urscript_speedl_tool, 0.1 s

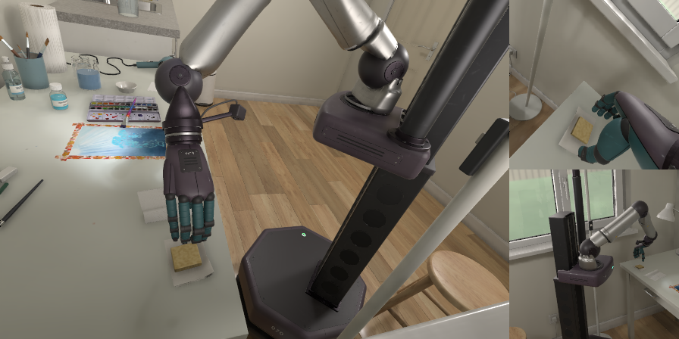R -38 366 345, 0 100 0, 39 0 -92, 66, tips 15 7 124, 21 88 125, 4 87 125, -12 88 122, -28 90 109. Camera 457, 11 57 82, 98 -19 0

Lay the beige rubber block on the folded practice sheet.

speedl(in_tool([0.057, -0.076, -0.112, 0.00, 0.00, 0.00]), a=5)
rq_move(63)
set_thumb([0.000, -0.012, 0.000])
set_index([0.000, 0.014, 0.000])
set_middle([0.000, 0.020, 0.000])
set_ring([0.000, 0.015, 0.000])
set_little([-0.001, 0.017, -0.011])
